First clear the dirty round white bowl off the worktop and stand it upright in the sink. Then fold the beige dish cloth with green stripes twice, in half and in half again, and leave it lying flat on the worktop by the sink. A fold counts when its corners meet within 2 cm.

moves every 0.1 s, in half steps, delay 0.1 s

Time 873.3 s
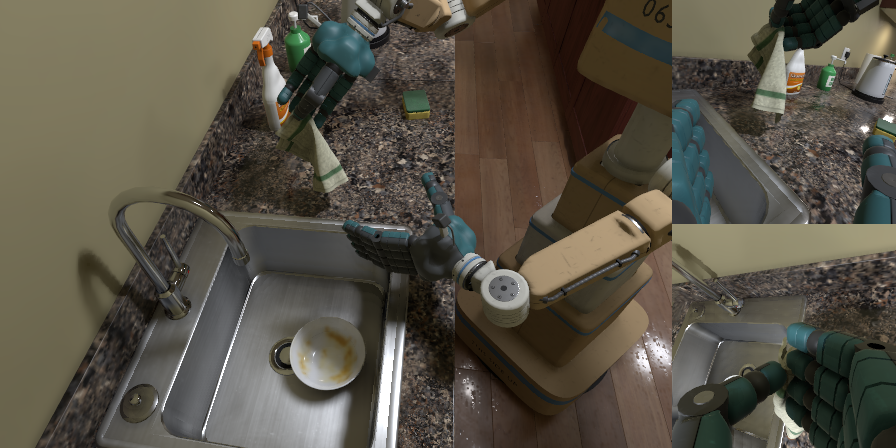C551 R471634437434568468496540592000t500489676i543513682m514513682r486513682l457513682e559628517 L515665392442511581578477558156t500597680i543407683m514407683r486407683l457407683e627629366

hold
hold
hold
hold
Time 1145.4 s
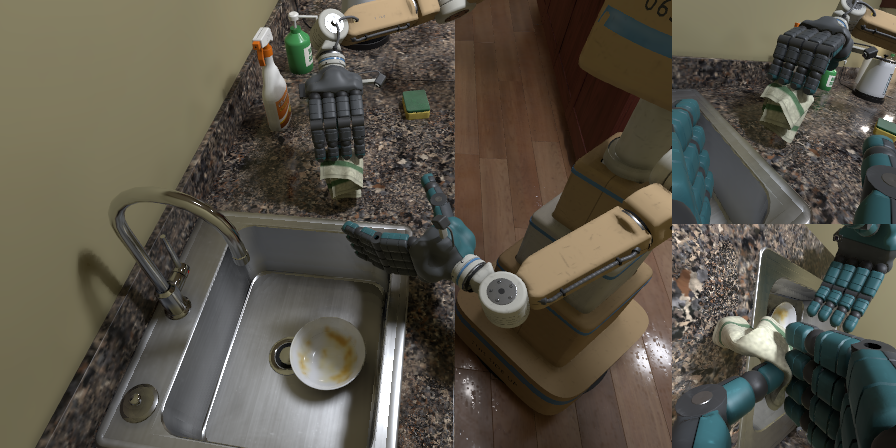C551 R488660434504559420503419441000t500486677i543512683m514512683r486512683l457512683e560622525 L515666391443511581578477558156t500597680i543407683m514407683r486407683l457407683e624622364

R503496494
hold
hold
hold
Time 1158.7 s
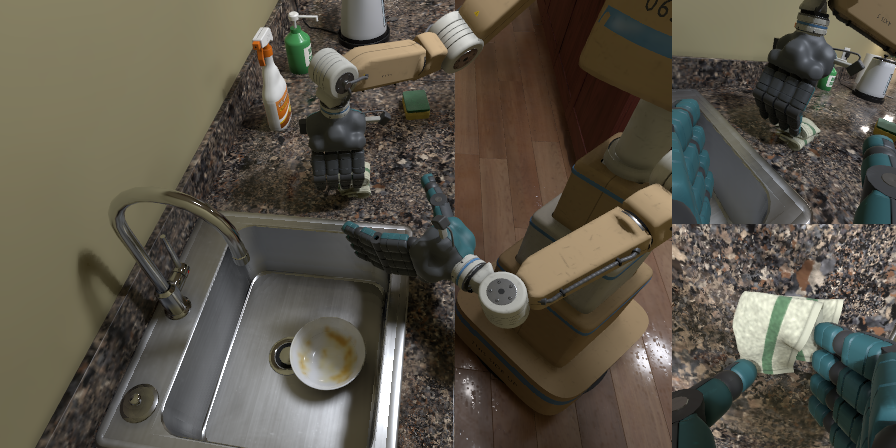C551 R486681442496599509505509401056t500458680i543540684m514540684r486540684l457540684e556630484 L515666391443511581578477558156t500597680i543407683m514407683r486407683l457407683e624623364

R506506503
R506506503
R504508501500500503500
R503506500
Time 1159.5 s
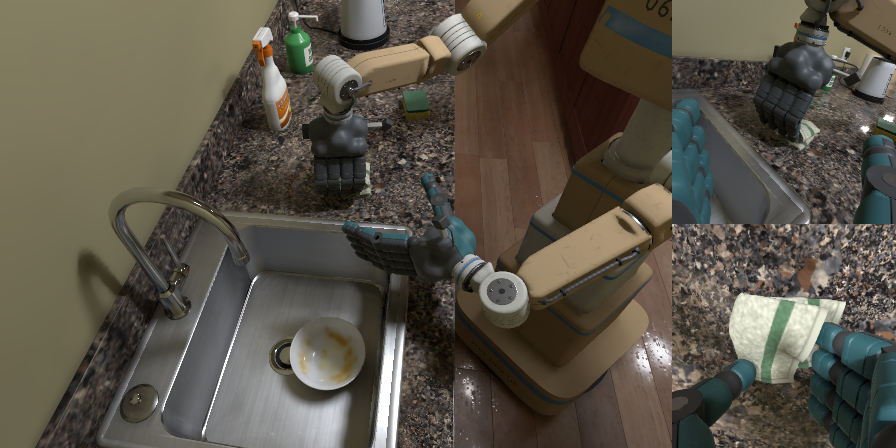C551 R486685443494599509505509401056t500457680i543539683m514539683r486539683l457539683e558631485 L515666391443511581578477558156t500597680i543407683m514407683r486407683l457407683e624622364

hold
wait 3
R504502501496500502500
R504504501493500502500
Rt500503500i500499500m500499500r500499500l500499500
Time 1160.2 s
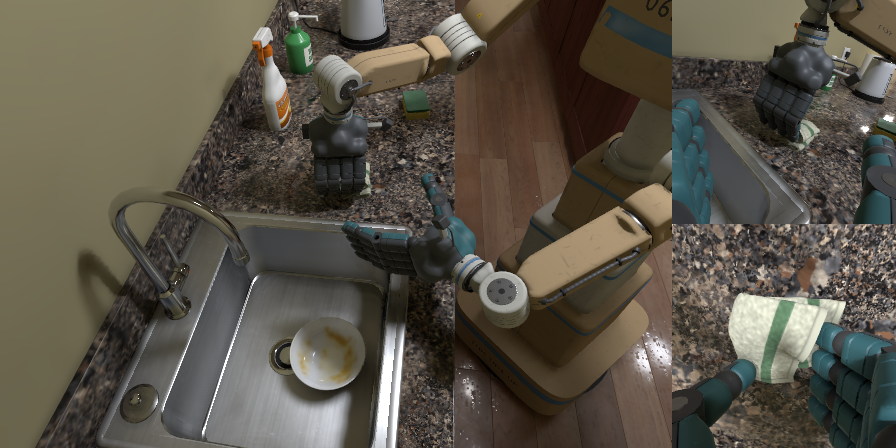C551 R486685443493600507505508400056t500457680i543539683m514539683r486539683l457539683e558631485 L515666391443511581578477558156t500597680i543407683m514407683r486407683l457407683e624622364

R504500498499500501500t500506499i500498500m500498500r500498500l500498500
R504500496t500507499i500497500m500497500r500497500l500497500
Rt500507499i500497500m500497500r500497500l500497500
R504500496500500500500t500506499i500497500m500497500r500497500l500497500
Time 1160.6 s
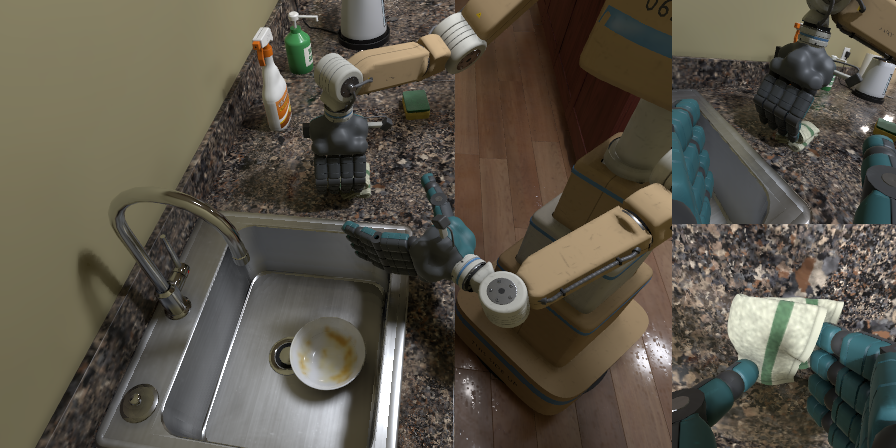C551 R486686442493600505505505400049t500462680i543537683m514537683r486537683l457537683e558632487 L515666391443511581578477558156t500597680i543407683m514407683r486407683l457407683e624622364

Rt500505499i500497500m500497500r500497500l500497500
R506500497t500505500i500497500m500497500r500497500l500497500
R506500497t500504500i500497500m500497500r500497500l500497500
R506500497t500504500
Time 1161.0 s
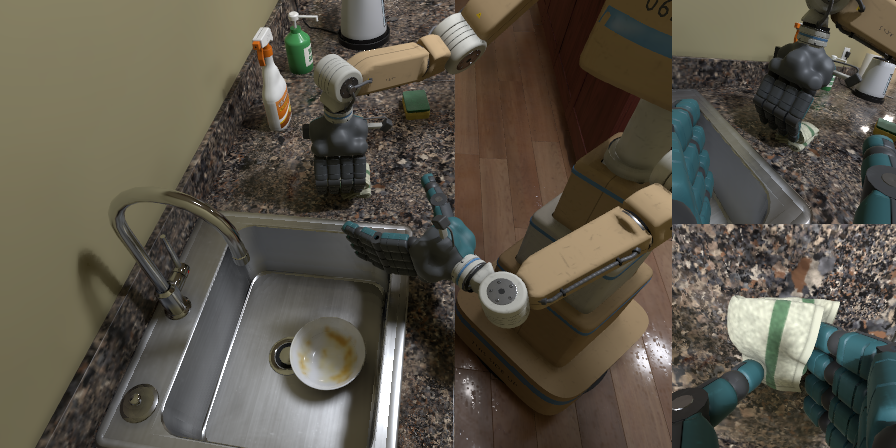C551 R486686441493600504505504400041t500467679i543533683m514533683r486533683l457533683e558632486 L515666391443511581578477558156t500597680i543407683m514407683r486407683l457407683e624622364

R506500497t500504500i500497500m500497500r500497500l500497500
R504500496r500497500l500497500
R504500496t500503500i500497500m500497500r500497500l500497500
Rt500503500i500497500m500497500r500497500l500497500
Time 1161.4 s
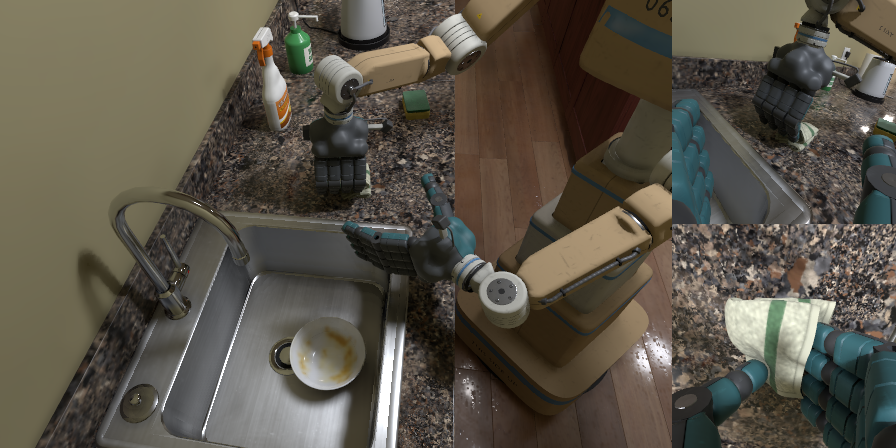C551 R486686441493600504505504400034t500470679i543530683m514530683r486530683l457530683e558632485 L515666391443511581578477558156t500597680i543407683m514407683r486407683l457407683e624622364

Rt500503499
Rt500503499i500498500m500498500r500498500l500498500
Rt500502500
Rt500501500
Rt500500501
R504498504504500501500t500498501i500501501m500501501r500501501l500501501
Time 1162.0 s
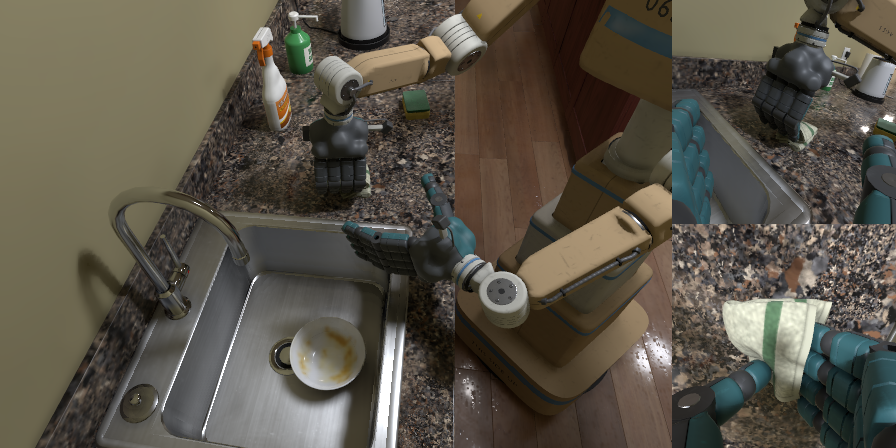C551 R486686440493600504505504400028t500473679i543527683m514527683r486527683l457527683e558632485 L515666391443511581578477558156t500597680i543407683m514407683r486407683l457407683e624622364

R504496504507500501500t500494502i500504501m500504501r500504501l500504501
R504496504507500501500t500493501i500505501m500505501r500505501l500505501
R503498506507500501500r500504500l500504500
R503498506t500493500i500507500m500507500r500505500l500505500
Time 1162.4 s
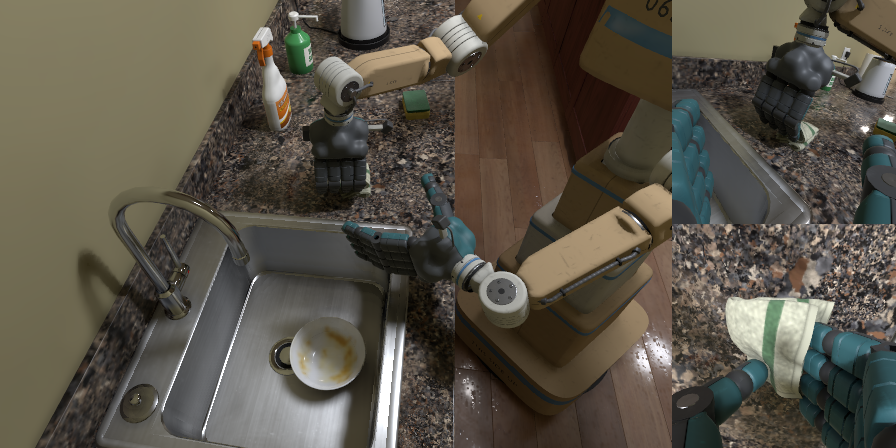C551 R486685441493599508505508400035t500469680i543530684m514530684r486530684l457530684e558631484 L515666391443511581578477558156t500597680i543407683m514407683r486407683l457407683e624622364

R505496507504500501500t500496500i500505500m500505500r500503500l500503500
R503498508t500494500i500508500m500508500r500505500l500505500
R505500507t500496500
R505498507t500494500i500509500m500509500r500505500l500505500
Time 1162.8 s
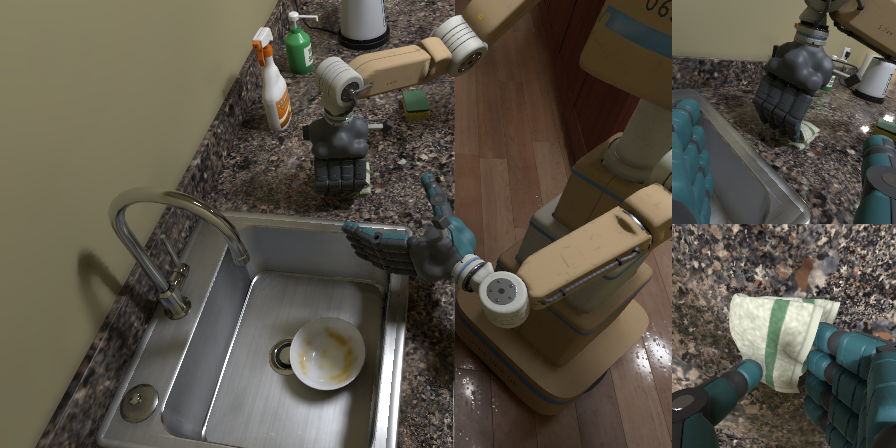C551 R486685442493599510505510401046t500463680i543535683m514535683r486535683l457535683e558631484 L515666391443511581578477558156t500597680i543407683m514407683r486407683l457407683e624622364

R503496506503502500500t500496500r500503500l500503500
R505498507t500494500i500510500m500510500r500505500l500505500
R503498506t500495500i500509500m500509500
Ri500508500m500508500
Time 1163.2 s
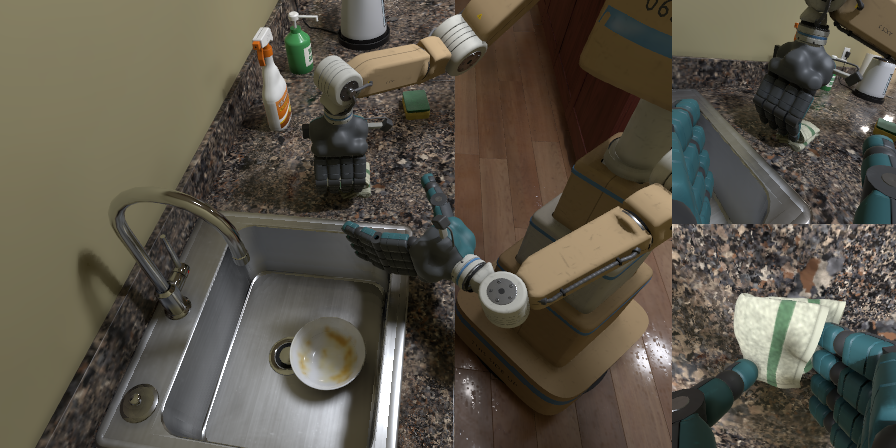C551 R486685443493599511505511401057t500458680i543541683m514541683r486541683l457541683e558631484 L515666391443511581578477558156t500597680i543407683m514407683r486407683l457407683e624622364

R504498501
hold
hold
R507498501501502501500i500504500m500504500
R509500502501504501500
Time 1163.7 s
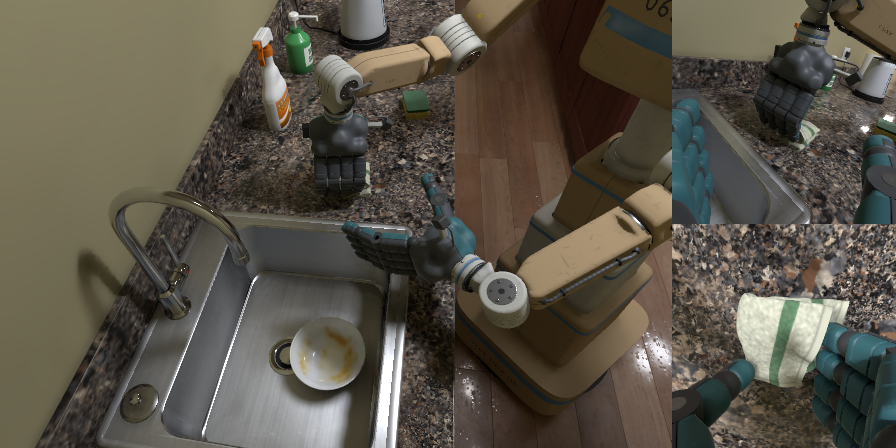C551 R486685444493599511504511401062t500456680i543544683m514544683r486544683l457544683e558631484 L515666391443511581578477558156t500597680i543407683m514407683r486407683l457407683e624622364

R512500505501510501500i500503500m500503500
R516500509503514500500
R520500513503516500500
R523502513501518501500i500502500m500502500
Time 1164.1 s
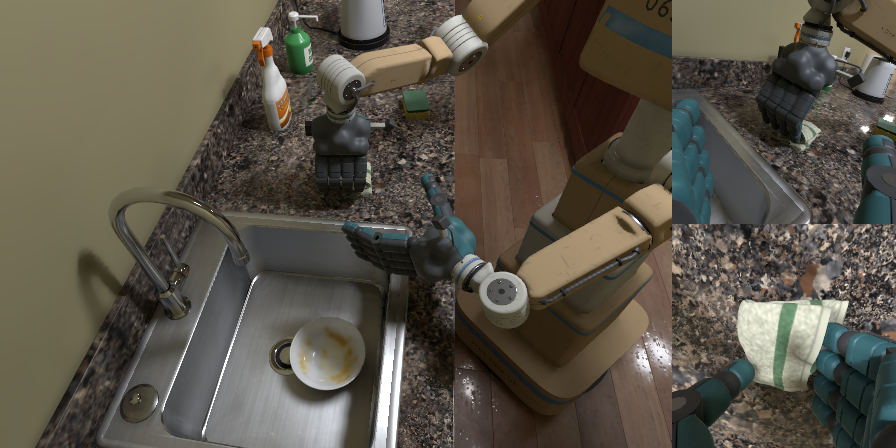C551 R488685445494599512496512401062t500456680i543544683m514544683r486544683l457544683e559632485 L515666391443511581578477558156t500597680i543407683m514407683r486407683l457407683e624622364

R526502516501522501500i500501501m500501501
R528500517501524499500
R528500517501524499500
R526500516503522500500i500500501m500500501
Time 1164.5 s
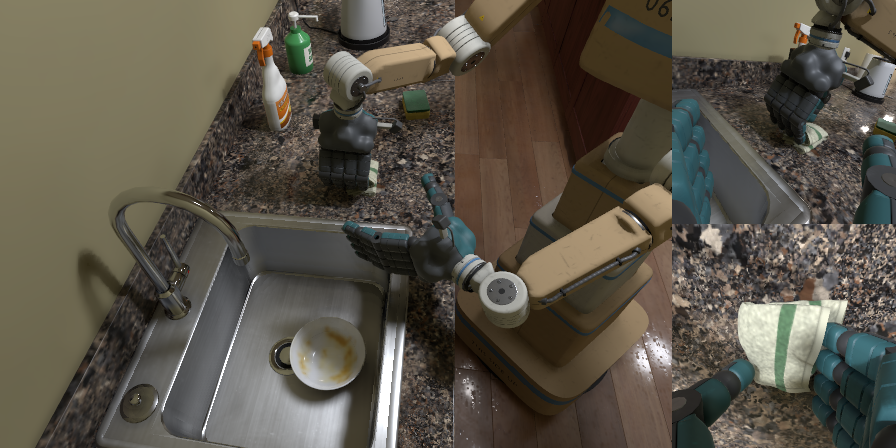C551 R492685448496599512480511403062t500456680i543544684m514544684r486544684l457544684e561634488 L515666391443511581578477558156t500597680i543407683m514407683r486407683l457407683e624622364

R525500515503520500500
R522500515503518500500
R519500512501516499500
R516500509501512499500i500499500m500499500
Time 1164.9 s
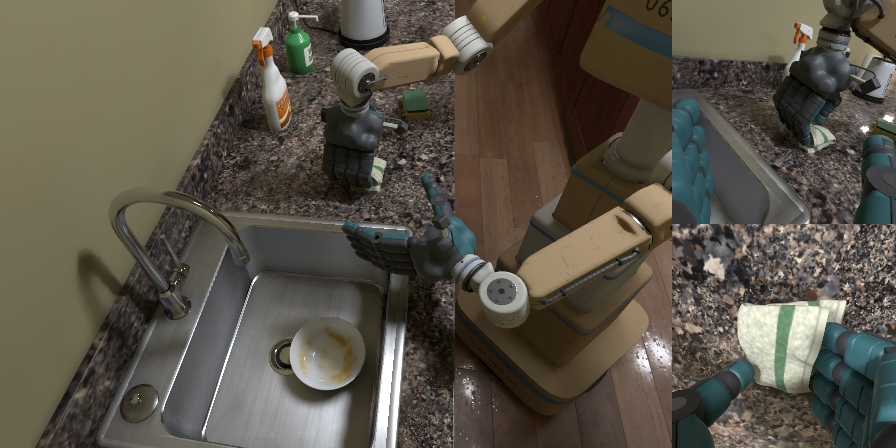C551 R497685451497599513466511407062t500456680i543543684m514543684r486543684l457543684e563636491 L515665391443511581578477558156t500597680i543407683m514407683r486407683l457407683e624622364

R512500505
R507500504503502500500
R506500503
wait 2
R504496501i500499500m500499500
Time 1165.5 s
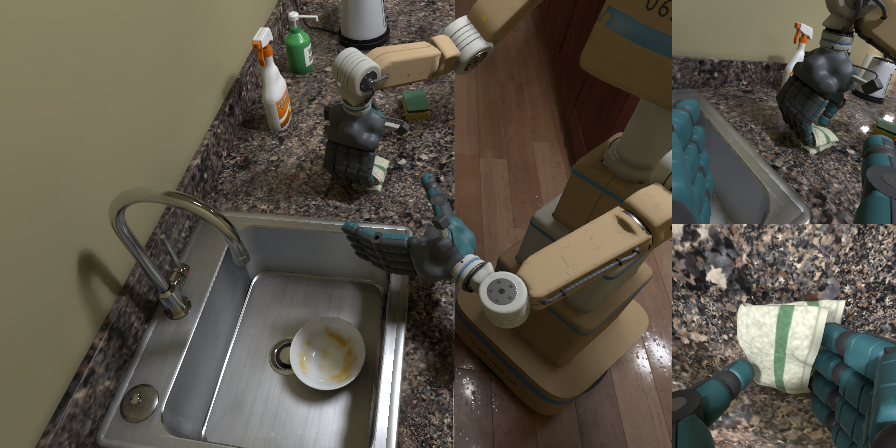C551 R498685451498599513462511408061t500456680i543543684m514543684r486543684l457543684e564636492 L515665391443511581578477558156t500597680i543407683m514407683r486407683l457407683e624622364

R503492500
R501484499
R501478499
R500470494m500499500
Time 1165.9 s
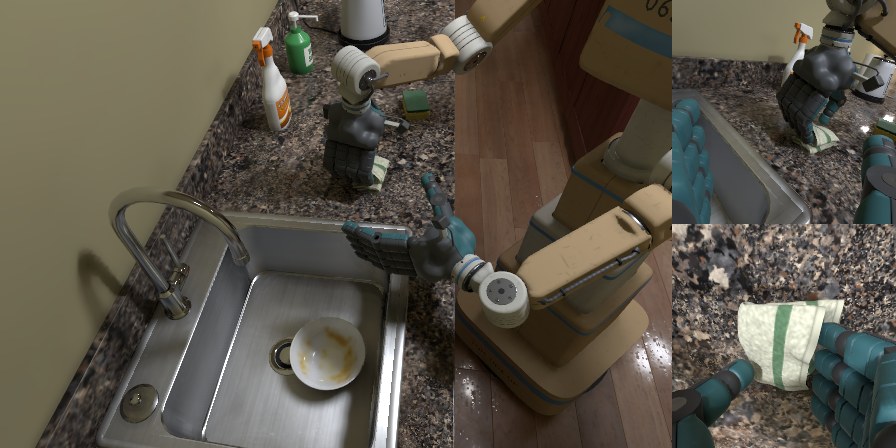C551 R498683451498599514462512408061t500456680i543542683m514542683r486542683l457542683e563636492 L515666391443511581578477558156t500597680i543407683m514407683r486407683l457407683e624622364

R500466492
R501468493497500500500
R504474496494498503500t500498500i500501500m500501500r500501500l500501500
R506478500490494505500
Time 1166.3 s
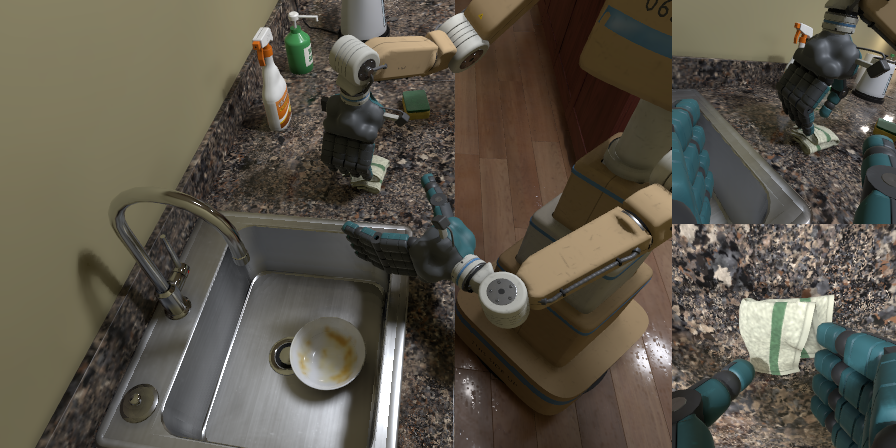C551 R497677450498599512462511408061t500456680i543542683m514542683r486542683l457542683e561634492 L515666391443511581578477558156t500597680i543407683m514407683r486407683l457407683e624622364

R508482500486492506500t500498500
R507484498482492508500i500501500m500501500r500501500l500501500
R507486498482490508500t500498500i500502500m500502500r500502500l500502500
R507486498482490508500
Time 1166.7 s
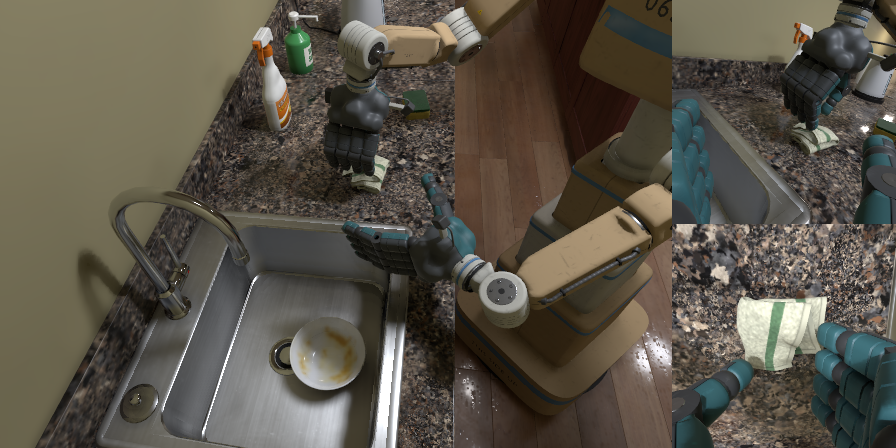C551 R498674449492600501468498405063t500454680i543543683m514543683r486543683l457543683e563635499 L515666391443511581578477558156t500597680i543407683m514407683r486407683l457407683e624622364

R508488497482492508500t500498500
R508488497482492508500
R510490495482492508500t500498500i500501500m500501500r500501500l500501500
R510494495485492508500
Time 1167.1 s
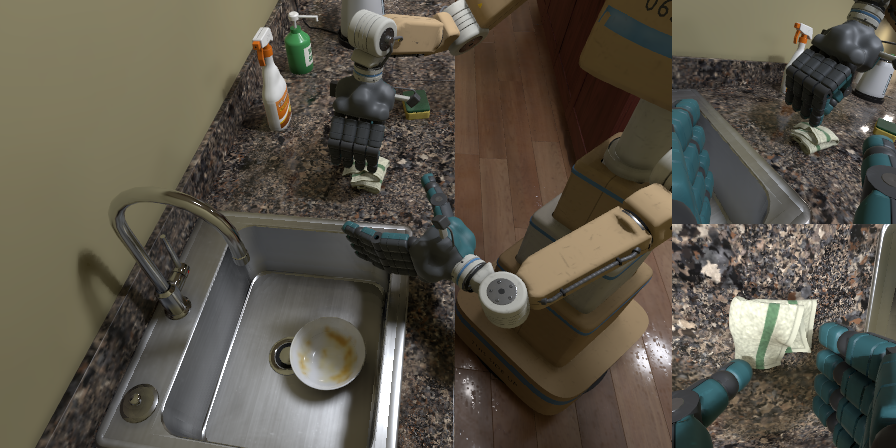C551 R499672448486598487475484404066t500453680i543544683m514544683r486544683l457544683e565634510 L515665391443511581578477558156t500597680i543407683m514407683r486407683l457407683e624622364

R507496495486494506500
R506494497487494505500
R504494498492496503500
R504496498
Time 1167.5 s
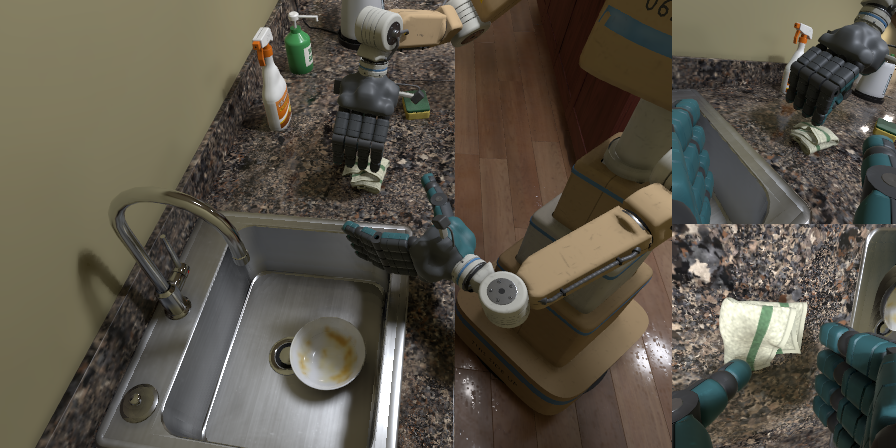C551 R500672447482596477481474405067t500452680i543545683m514545683r486545683l457545683e568633517 L515665391443511581578477558156t500597680i543407683m514407683r486407683l457407683e624622364

hold
hold
hold
R504496498500496500500
R504496498499490499500t500501500
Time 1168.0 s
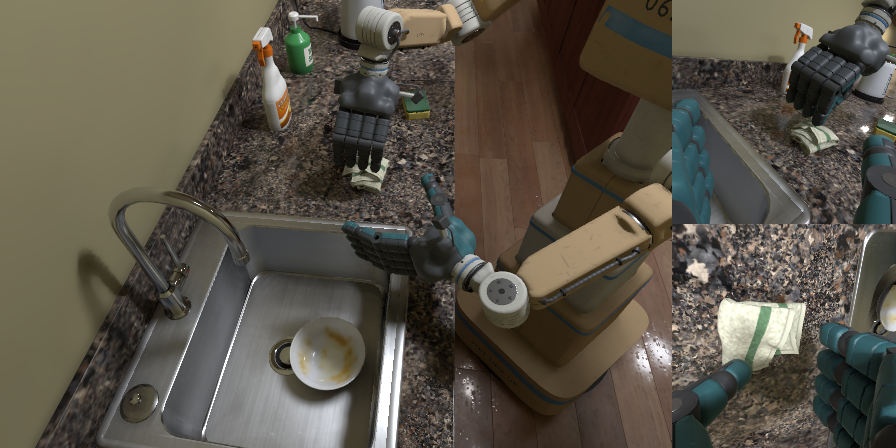C551 R500672447482596476481473406067t500452680i543545683m514545683r486545683l457545683e568633518 L515665391443511581578477558156t500597680i543407683m514407683r486407683l457407683e624622364

R503498497499484499500t500503500i500499500m500499500r500499500l500499500
R503498497497478497500t500502500i500498500m500498500r500498500l500498500
R501496496497474494500i500499500m500499500r500499500l500499500
R501496496497472494500t500504500i500498500m500498500r500498500l500498500
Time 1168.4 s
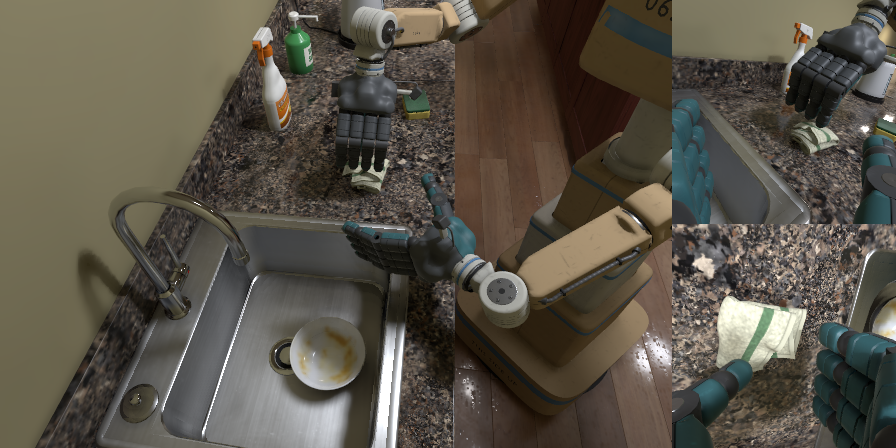C551 R500672446488595473494472404065t500453680i543544683m514544683r486544683l457544683e567632519 L515665391443511581578477558156t500597680i543407683m514407683r486407683l457407683e624622364

R503498494497470494500t500505500i500495500m500495500r500495500l500495500
R503496494497470494500t500502500i500499500m500499500r500499500l500499500
R503496494497470494500t500505500i500498500m500498500r500498500l500498500
R501496496497470494500i500496500m500496500r500496500l500496500
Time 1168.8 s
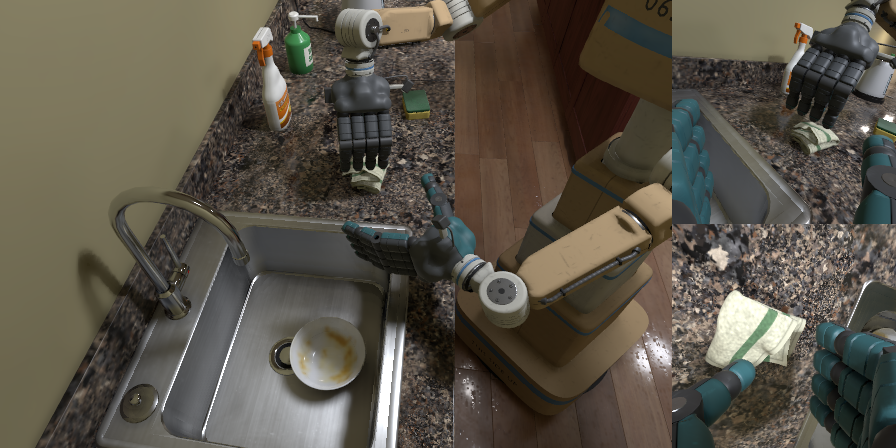C551 R500672445499595469514469406059t500456680i543541683m514541683r486541683l457541683e563629518 L515666391442511581578477558156t500597680i543407683m514407683r486407683l457407683e624622364

R501498496497470494500t500505500i500495500m500495500r500495500l500495500
R503498494498470496500t500505500i500495500m500495500r500495500l500495500
R505498494498470496500t500505500i500495500m500495500r500495500l500495500
R504498496497470494500t500505500i500495500m500495500r500495500l500495500
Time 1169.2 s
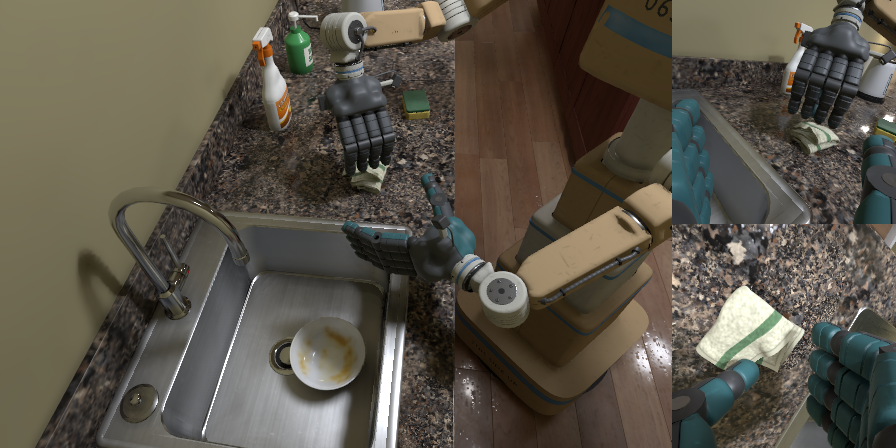C551 R500673444510594468535467412050t500461680i543537684m514537684r486537684l457537684e560628514 L515666391442511581578477558156t500597680i543407683m514407683r486407683l457407683e624622364

R501498496497470494500t500505500i500495500m500495500r500495500l500495500
R501496496497470494500t500505500i500495500m500495500r500495500l500495500
R501498496497470494500t500505500i500495500m500495500r500495500l500495500
R503498497498470496500t500502500i500499500m500499500r500499500l500499500
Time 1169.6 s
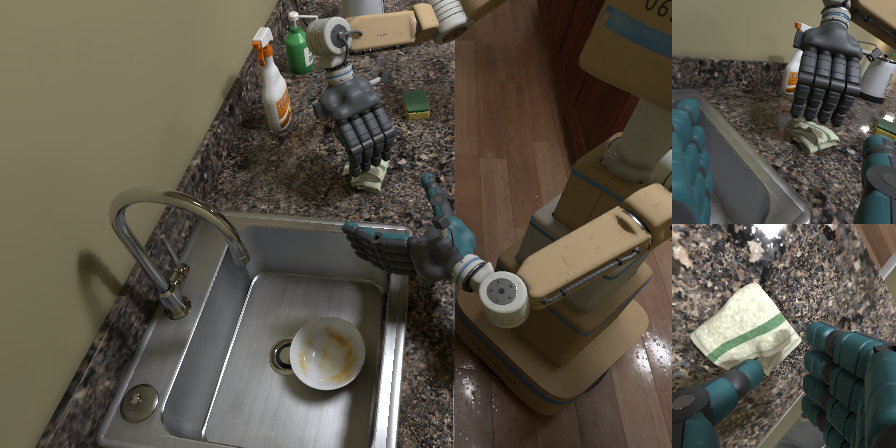C551 R500673443522593469552462424039t500466680i543531683m514531683r486531683l457531683e556626508 L515666391442511581578477558156t500597680i543407683m514407683r486407683l457407683e624623364

R504496496498470496500t500505499i500498500m500498500r500498500l500498500
R504496496498470496500t500504500i500496500m500496500r500496500l500496500
R503498497500470494500t500505500i500495500m500495500r500495500l500495500
R503500497500470494500t500504500i500495500m500495500r500495500l500495500
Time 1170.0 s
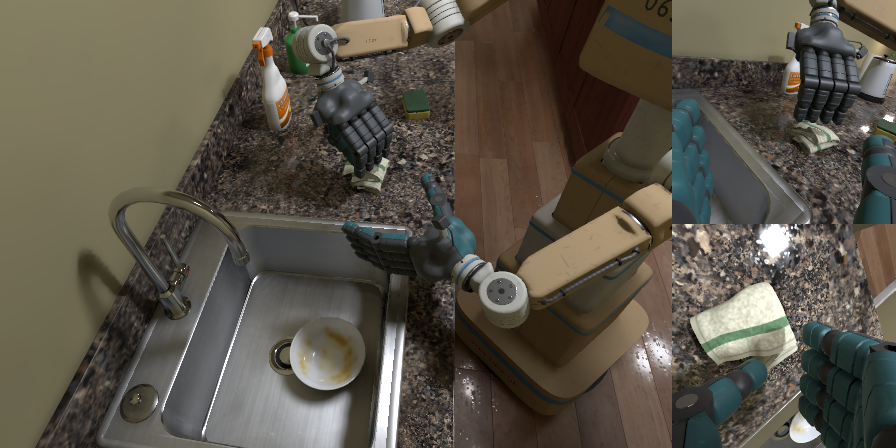C551 R500673442534591475569458441031t500470680i543526683m514526683r486526683l457526683e551623499 L515666391442511581578477558156t500597680i543407683m514407683r486407683l457407683e624623364

R503500497497470494500t500504500i500495500m500495500r500495500l500495500
R503500497497470494500t500504500i500495500m500495500r500495500l500495500
R504498498498470496500t500504500i500495500m500495500r500495500l500495500
R504498498498470496500t500504500i500495500m500495500r500495500l500495500
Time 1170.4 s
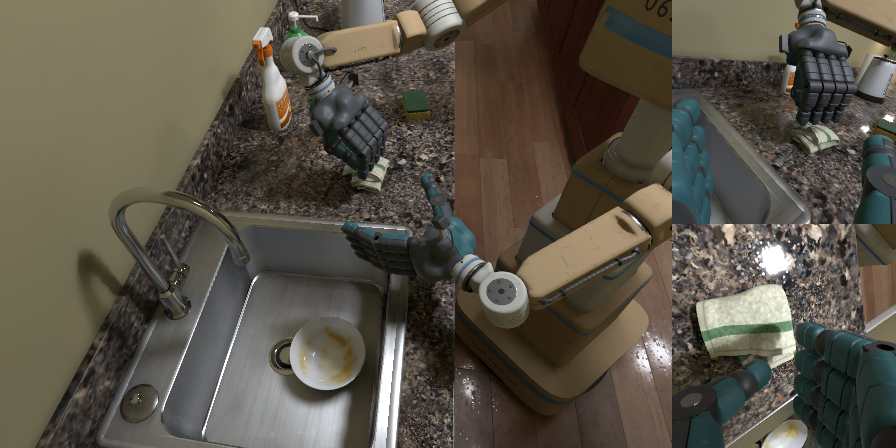C551 R500674442544588482578453459021t500474680i543521683m514521683r486521683l457521683e547619490 L515666391442511581578477558156t500597680i543407683m514407683r486407683l457407683e625623364

R503500497498472496500t500504500i500496500m500496500r500496500l500496500
R501502496498472496500t500504500i500496500m500496500r500496500l500496500
R504502498499476499500t500504500
R507504501499484499500t500504500
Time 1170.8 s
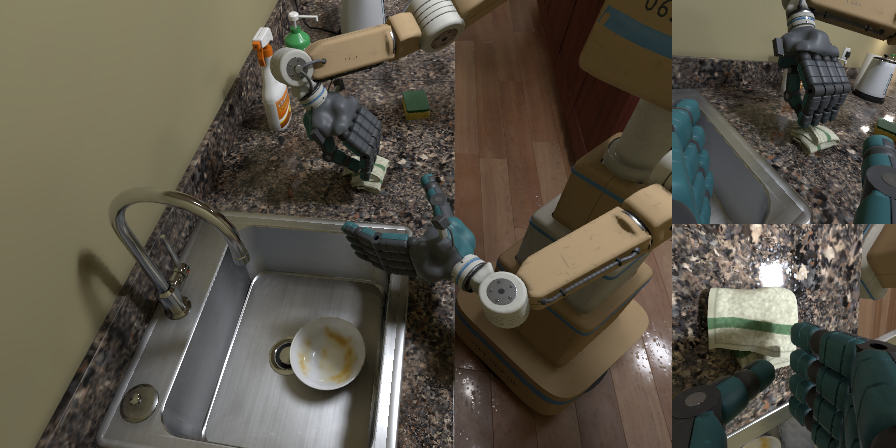C551 R500675441549586489583449475013t500477680i543516683m514516683r486516683l457516683e544615483 L515666391442511581578477558156t500597680i543407683m514407683r486407683l457407683e625623364

R509510502500492500500t500501500
R506514503t500503499i500498500m500498500r500498500l500498500
R504510501t500499500i500501500m500501500r500501500l500501500
Rt500502500i500499500m500499500r500499500l500499500
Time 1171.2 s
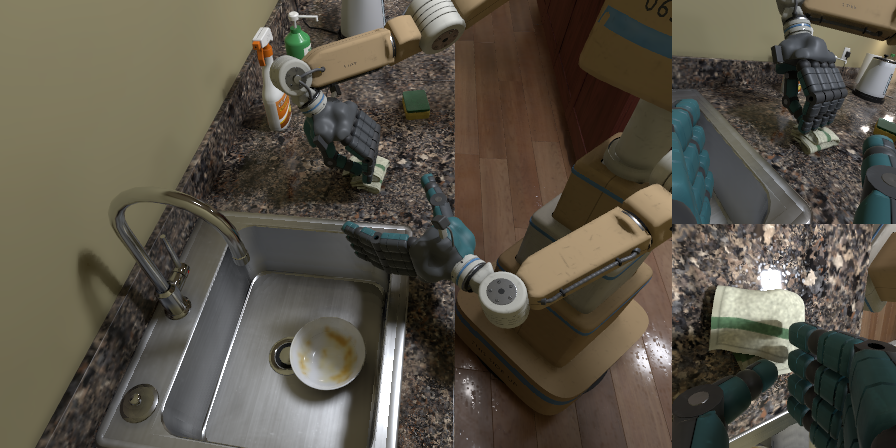C551 R500679442551586492584449480009t500480680i543515683m514515683r486515683l457515683e544614480 L515666391442511581578477558156t500597680i543407683m514407683r486407683l457407683e625623364

Rt500501501i500501500m500501500r500501500l500501500
Rt500501500i500499500m500499500r500499500l500499500
Rt500503499i500498500m500498500r500498500l500498500
Rt500501500i500501500m500501500r500501500l500501500
Ri500501500m500501500r500501500l500501500
hold
R507494501
R508494500
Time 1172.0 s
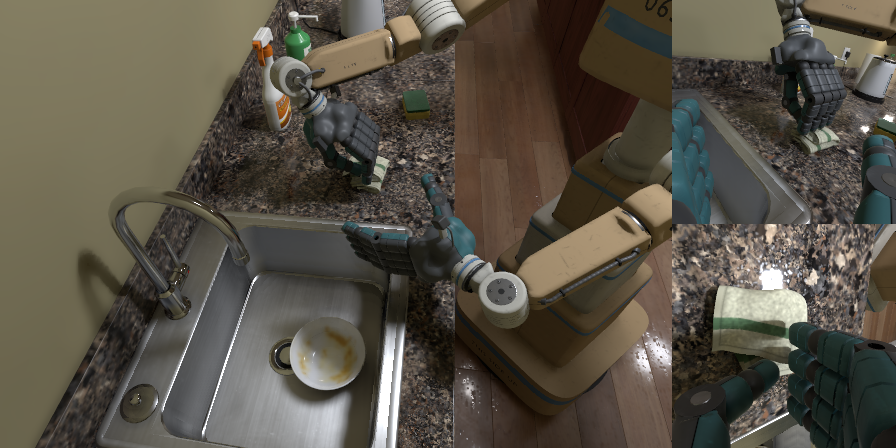C551 R500679442550586492584449480008t500481680i543515683m514515683r486515683l457515683e544614480 L515666391443511581578477558156t500597680i543407683m514407683r486407683l457407683e625623364

hold
hold
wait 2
R504496501
R501498501
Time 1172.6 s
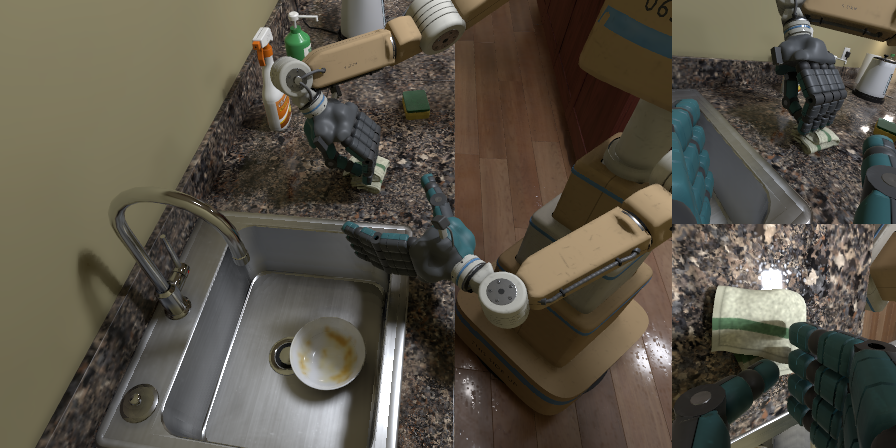C551 R500679442550586492584449480008t500481680i543515683m514515683r486515683l457515683e544615480 L515666391443511581578477558156t500597680i543407683m514407683r486407683l457407683e624623364

R499498501
R499500501500502500500
R501502501
R503502503500500500500
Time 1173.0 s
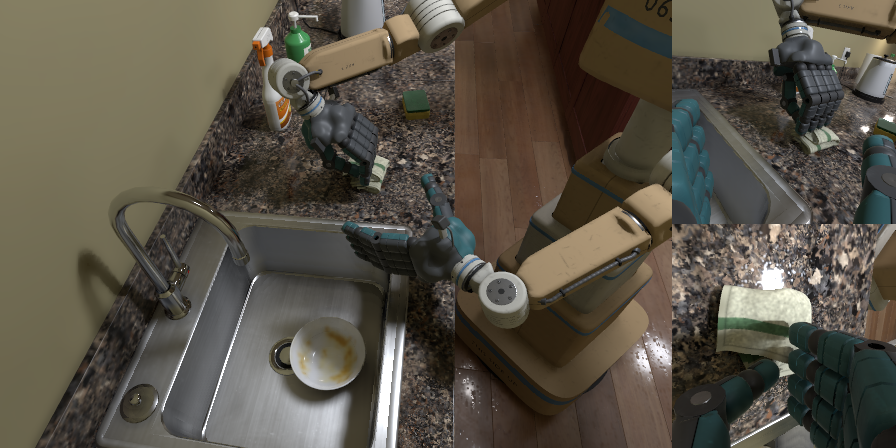C551 R498680442551586491583449479008t500481680i543515683m514515683r486515683l457515683e543613478 L515666391443511581578477558156t500597680i543407683m514407683r486407683l457407683e625623364

R504502501
R506502500
R507504498
R508504500
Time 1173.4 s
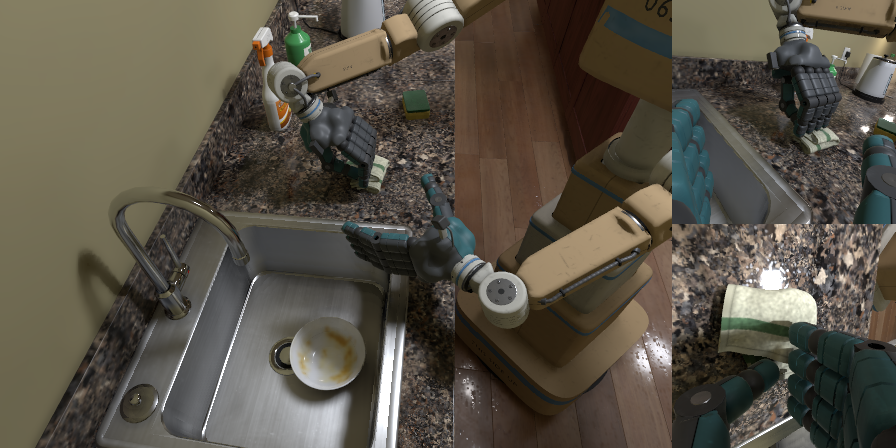C551 R498682442551586491583448480008t500481680i543515683m514515683r486515683l457515683e542611476 L515666391443511581578477558156t500597680i543407683m514407683r486407683l457407683e625623364

R510504501
R509506502
R509506502
R510502501
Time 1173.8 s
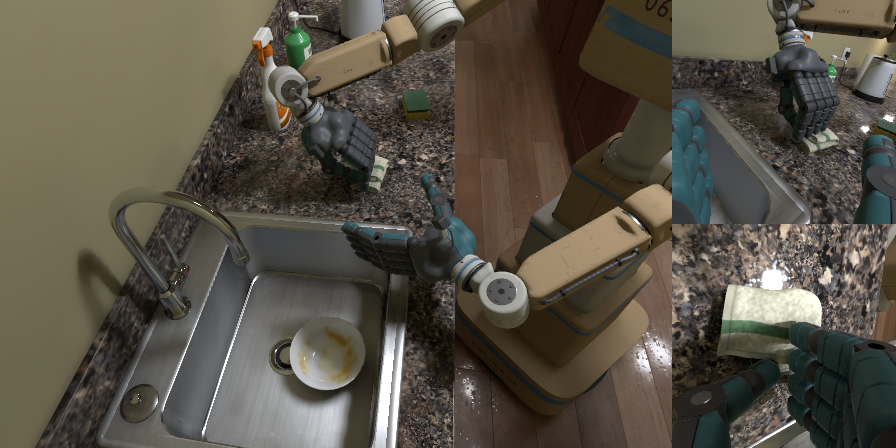C551 R498684442551586491583448480007t500482680i543515683m514515683r486515683l457515683e542610475 L515666391443511581578477558156t500597680i543407683m514407683r486407683l457407683e625623364

R510500501
R509500502
R510492501t500498501
Rt500497502
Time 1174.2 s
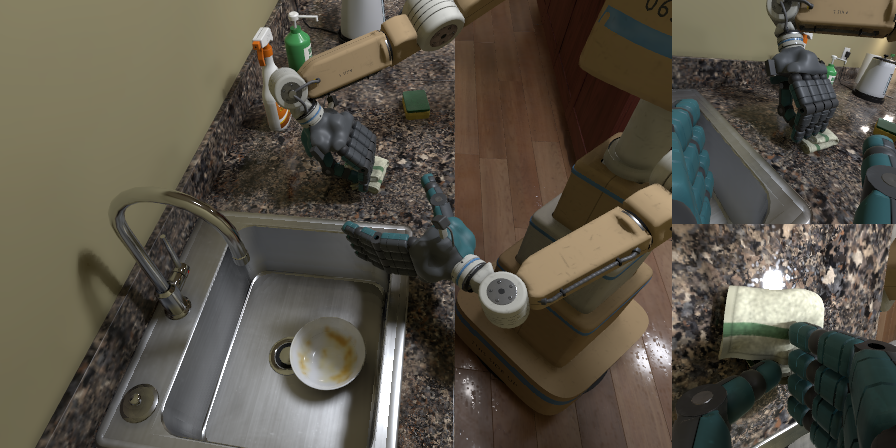C551 R498685442551586492583448480006t500484679i543515683m514515683r486515683l457515683e542609474 L515666391443511581578477558156t500597680i543407683m514407683r486407683l457407683e624623364

hold
Rt500497502
Rt500497501
Rt500496501
hold
R510498501501500501500
R510500501503500506500t500495501i500501500m500501500r500501500l500501500
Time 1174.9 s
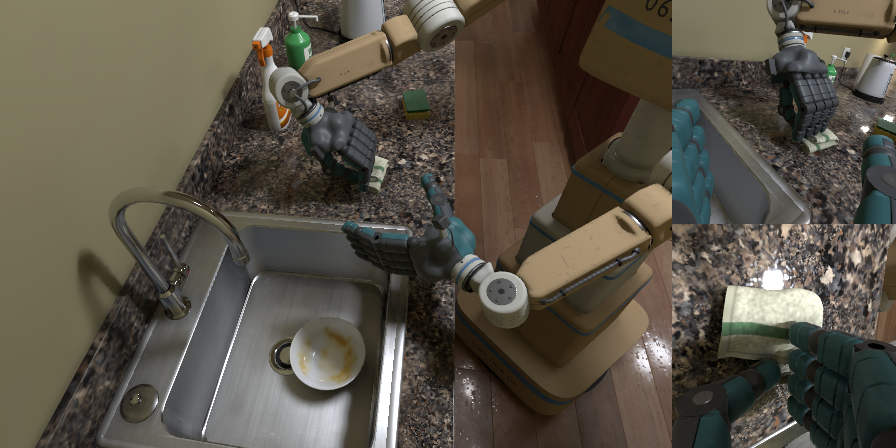C551 R498685442551586492583449480007t500482680i543515683m514515683r486515683l457515683e542610475 L515666391443511581578477558156t500597680i543407683m514407683r486407683l457407683e624623364

R510500501503502511500
R513498501502504515500t500494501
R513498501502504515500t500492501i500502500m500502500r500502500l500502500
R513498501503504514500
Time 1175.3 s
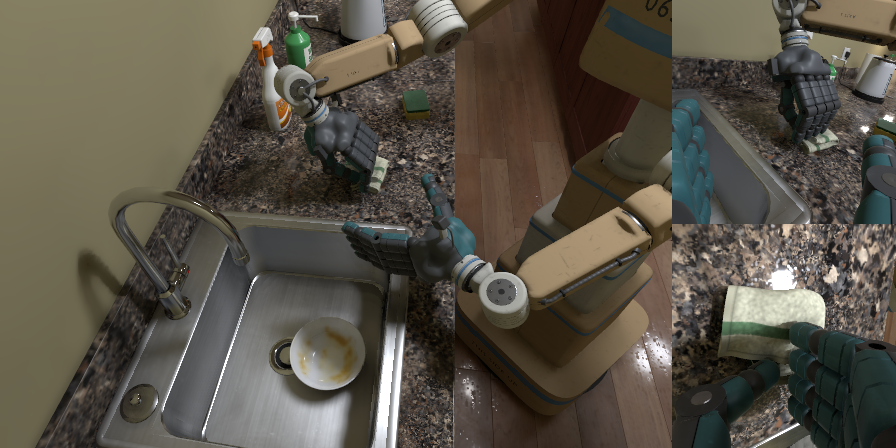C551 R498685441544589493587455478009t500482680i543516683m514516683r486516683l457516683e546617480 L515666391443511581578477558156t500597680i543407683m514407683r486407683l457407683e624623364

R511500500503504511500t500491501i500504500m500503500r500503500l500503500
R510500501503502511500
R508498500502502510500t500491501i500505500m500503500r500503500l500503500
R511498500502502510500i500505500m500503500r500503500l500503500
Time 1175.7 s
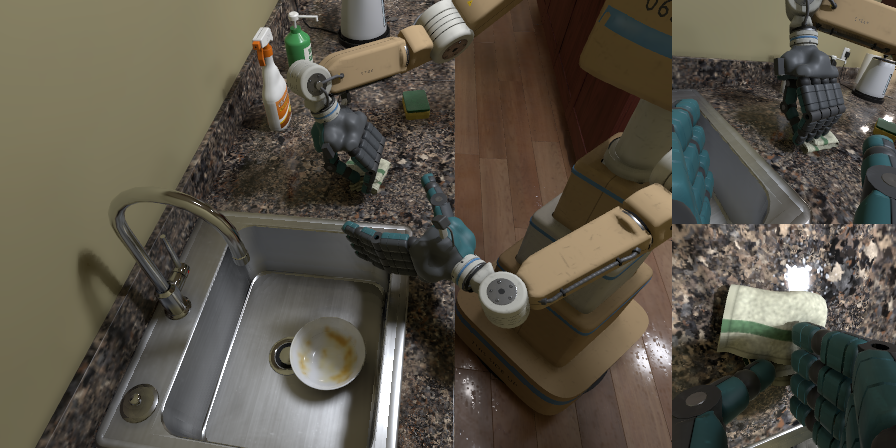C551 R499685441535594495590465475016t500477680i543518683m514518683r486518683l457518683e550623485 L515666391443511581578477558156t500597680i543407683m514407683r486407683l457407683e624622364

R511498500502502510500t500492501i500507500m500503500r500503500l500503500
R513498498503502508500t500493500i500507500m500503500r500503500l500503500
R511498497502502507500t500493500i500507500m500503500r500503500l500503500
R508500497502502507500t500494500i500508500m500503500r500503500l500503500
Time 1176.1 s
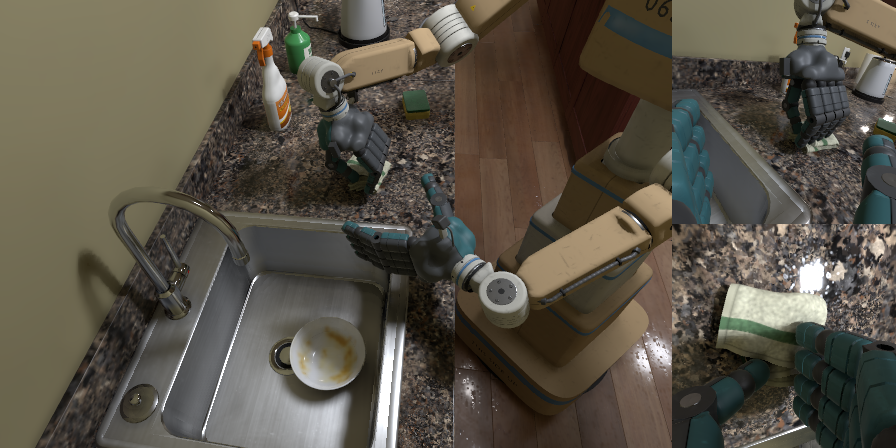C551 R501685441528596496592472473026t500471681i543522683m514522683r486522683l457522683e554627487 L515665391443511581578477558156t500597680i543407683m514407683r486407683l457407683e624622364

R507498498i500505500
R507496498502502504500t500495500i500503500
Rt500501500i500499500m500499500r500499500l500499500
R506498500t500503500
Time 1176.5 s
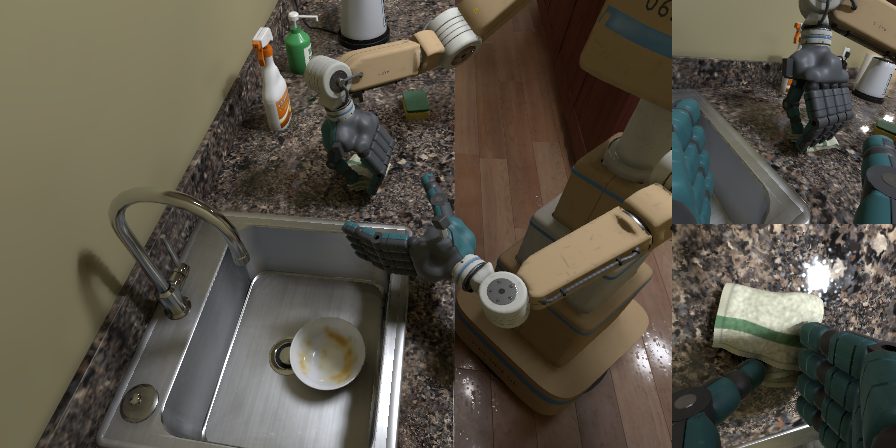C551 R501685440524597497593476472033t500467680i543526683m514526683r486526683l457526683e556629488 L515666391443511581578477558156t500597680i543407683m514407683r486407683l457407683e624622364

hold
hold
hold
R506490500t500501500
